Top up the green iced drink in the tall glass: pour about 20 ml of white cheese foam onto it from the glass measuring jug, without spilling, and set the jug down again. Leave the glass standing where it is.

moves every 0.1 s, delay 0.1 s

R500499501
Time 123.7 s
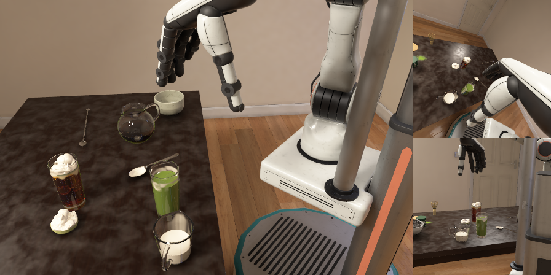C533 R500563384501600500424501565136t521485675i530648677m506649678r482650673l460647646e582529449

R499502501500499500500t500504501i500495501m500495500r500495500l500497502
R498507500500498500500
R495515498501495499500i500495501m500495500r500495500
R492523496502493499500t500506500i500495500m500495500r500495500l500498501
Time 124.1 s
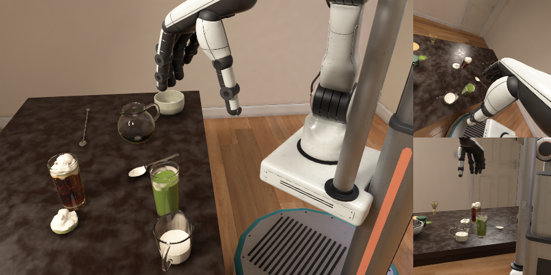C533 R499566383501600501421501561134t521488676i530643678m506644678r482645673l460644647e582529449

R489532495503491499500i500496500m500495500r500495500
R488538494503488499500t500511502i500495501m500497500l500496502
R487542494503486499500t500501500i500500499m500498500l500501499
R487543494503486500500t500499500i500501500l500498501
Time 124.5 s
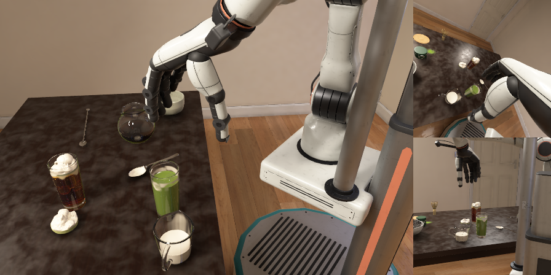C533 R494580381503600506413500549121t521497677i530638679m506640678r482640673l460641649e581529449

R487546493503487500500
R488547493503487499500i500501500
R489547494503487499500
R490547494503487500500
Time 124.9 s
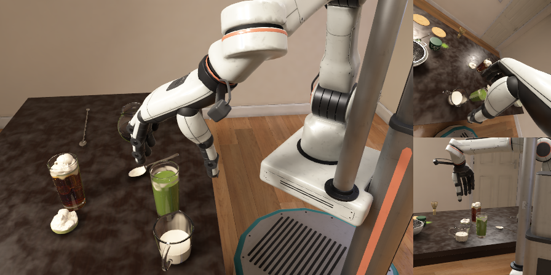C533 R488600378504599513405500530124t522494677i530639678m506639678r482640673l460640649e579530448

R492548495503488500500
R494547497502488500500
R495543499502490500500
R497536500501492500500
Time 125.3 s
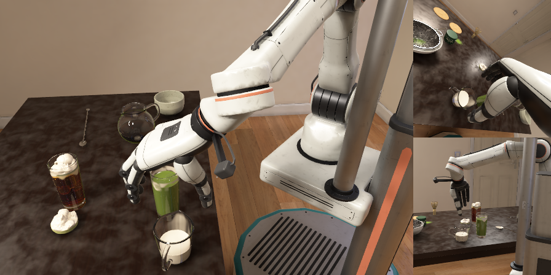C533 R484623376503598520401500511124t522494677i530639678m506639678r482640673l460640649e576532445

R499527499500494500500
R500517500500496500500
R500508501
R500503501
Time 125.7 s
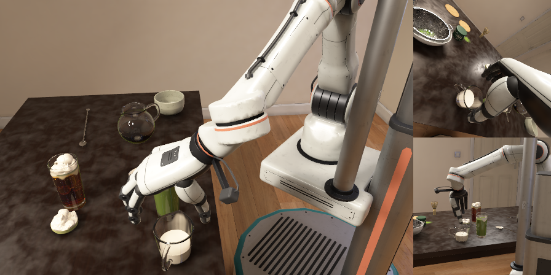C533 R484631375502598521400501505124t522494677i530639678m506639678r482640673l460640649e575533443

hold
hold
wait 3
R500498502
hold
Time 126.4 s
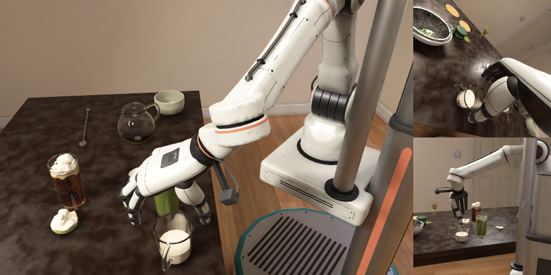C533 R484632375502598521400501505124t522494677i530639678m506639678r482640673l460640649e575533443

hold
R501500501
R501504501
R500510502
R500518504
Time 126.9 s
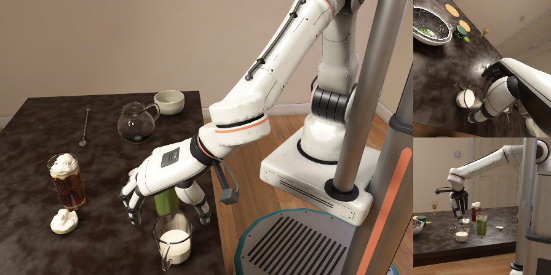C533 R484632376502598521400501505124t522494677i530639678m506639678r482640673l460640649e575533443

R500525506
R501527506
R501525506
R501521506
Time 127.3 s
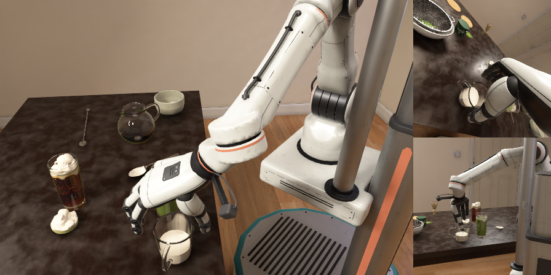C533 R484642377502598521400501505124t522494677i530639678m506639678r482640673l460640649e573534442

R501517505
R501512504
R500507503
R500503502
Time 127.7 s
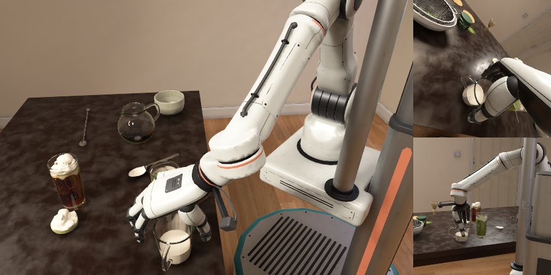C533 R484651379502598521400501505124t522494677i530639678m506639678r482640673l460640649e571535440

hold
hold
hold
Rt500505500i500494500m500494500r500494500
Rt500511500i500489500m500489500r500489500l501496502
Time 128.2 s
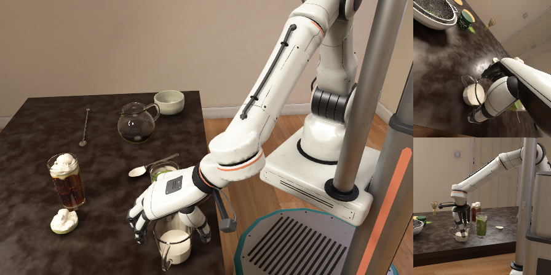C533 R484651379502598521400501505124t522494677i530639678m506639678r482640673l460640649e571535440

Rt500511500i500488500m500488500r500488500l501495502
Rt500511500i500488500m500488500r500488500l501494503
Rt500511500i500488500m500488500r500488500l500492503
Rt500511500i500488500m500488500r500488500l500493503
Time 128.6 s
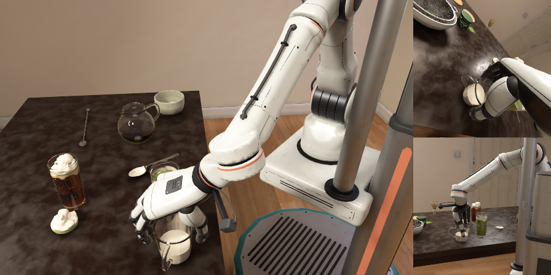C533 R484651379502598521400501505092t522509677i530622678m506622678r482623673l461633652e571535440

Rt500510500i500488500m500488500r500488500l500489503
Rt500509500i500488500m500488500r500488500l500487501
Rt500498500i500500499m500501500r500495500l500486500
Rt500514499i500494499m500498499l500491499
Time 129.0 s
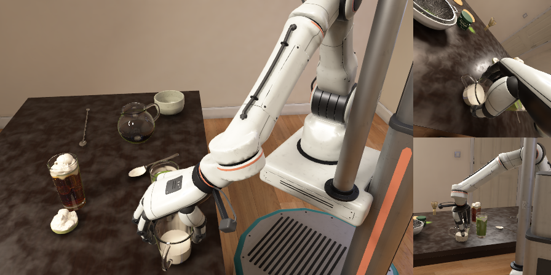C533 R484651379502598521400501505078t522514677i530613678m506613678r482609673l461617655e571535440

Rt501531496i500487498m500495498l500496500
Rt502543492i499480497m500490497
Rt503540493i499479498m500489498
Rt503541492i499475497m500484498r500496500l500496500
Rm501484497
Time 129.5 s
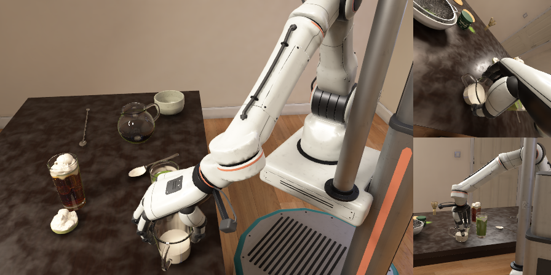C533 R484652379502598521400501505075t521518677i530614678m505615678r482610673l461613655e571535440

Ri499474496
hold
R500497501
R500494501
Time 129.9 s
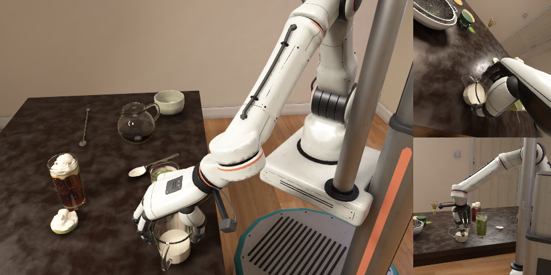C533 R484651379502598521400501505075t521518677i530614678m506614678r482606673l461609655e571535440

R500489501
R500483501
R501478502500499500500
R502472503500497500500t503541492i499476496r500494499
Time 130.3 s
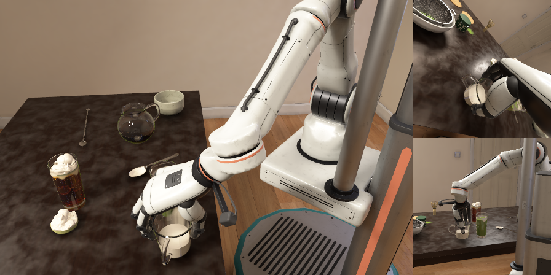C533 R484647380502598521400501505074t522518677i530613678m506614678r482606673l461609655e572534441

R502468505500495500500
R503465507500492500500
R504464510499488500500t500540491i499478496r501497499
R504466512498485500500
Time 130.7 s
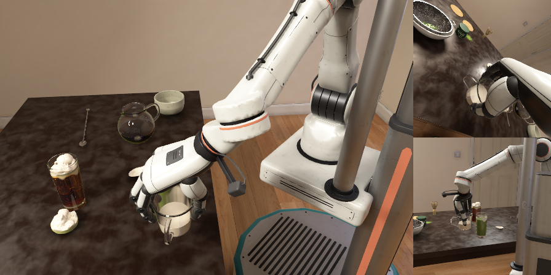C533 R485633382499598521400500495072t524519677i530611678m506613678r481605673l461609655e577530448

R504470514496485499500
R503474515493485499500r501495499
R502478515490486499500
R502481515488487498500
